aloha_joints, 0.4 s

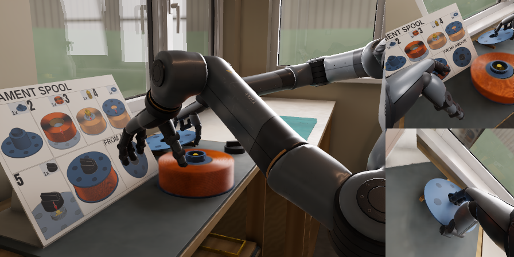R joints 57 59 -64 96 51 -55 48, 682 -187 45, 0 0 -100, 98 18 0, 59, tips 17 13 123, 27 88 125, 6 87 125, -14 43 57. L joints 16 55 -6 122 62 -76 34, 556 241 132, -5 -30 -95, -99 17 0, 96, tips 17 13 122, 29 -106 123, 6 -107 125, -18 -107 121. Torso joints 573. Camera 212 872 361, 38 -90 -23, -92 -39 -1
[0.282, 0.964, -0.098, 2.137, 1.090, -1.331, 0.591, 1.00, 0.017, 0.013, 0.122, 0.029, -0.106, 0.123, 0.006, -0.107, 0.125, -0.018, -0.107, 0.121, 0.995, 1.024, -1.116, 1.679, 0.896, -0.953, 0.834, 0.61, 0.017, 0.013, 0.123, 0.027, 0.088, 0.125, 0.006, 0.087, 0.125, -0.014, 0.043, 0.057, 0.573]

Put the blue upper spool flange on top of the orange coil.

[0.282, 0.964, -0.098, 2.137, 1.090, -1.331, 0.590, 1.00, 0.017, 0.012, 0.122, 0.029, -0.106, 0.123, 0.006, -0.106, 0.124, -0.018, -0.106, 0.121, 0.994, 1.056, -1.100, 1.732, 0.903, -0.978, 0.848, 0.46, 0.018, 0.024, 0.123, 0.026, 0.079, 0.125, 0.006, 0.080, 0.124, -0.013, 0.043, 0.057, 0.573]
